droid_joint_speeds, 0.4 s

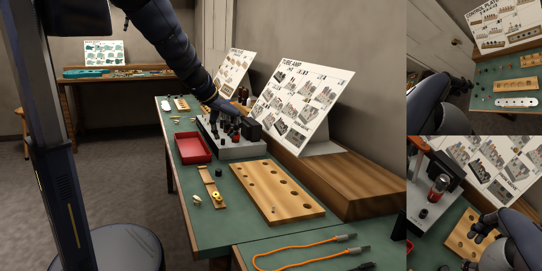R joints -62 64 12 119 -1 -39 85, 282 -458 141, 0 0 -100, 91 -42 0, 31, tips 15 24 124, 24 70 125, 6 70 125, -10 40 66, -22 40 59. L joints 33 74 -18 129 63 -84 43, 459 329 454, 0 0 -100, -100 0 0, 96, tips 15 12 123, 21 -106 124, 4 -106 125, -13 -107 122, -28 -104 102. Torso joints 931. Base. Camera -291 -955 450, 64 66 -38, 72 -69 0

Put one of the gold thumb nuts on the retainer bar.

[-0.13, -0.79, 0.45, -0.46, 0.76, 0.77, -1.52, 0.67, 0.000, 0.000, 0.000, 0.000, 0.000, 0.000, 0.000, 0.000, 0.000, 0.000, 0.000, 0.000, 0.000, 0.000, 0.000, 0.01, -0.02, -0.01, -0.01, -0.01, -0.01, 0.00, 0.00, 0.000, 0.000, 0.000, 0.000, 0.000, 0.000, 0.000, 0.000, 0.000, 0.000, 0.000, 0.000, 0.000, 0.000, 0.000, 0.002, 0.000, 0.000, 0.000]
